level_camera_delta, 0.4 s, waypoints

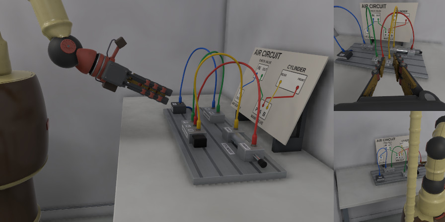R -16 175 754, 84 46 29, 34 -3 -94, 26. Camera 1138, 0 29 96, 100 0 0

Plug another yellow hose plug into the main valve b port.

R499498499500500501500
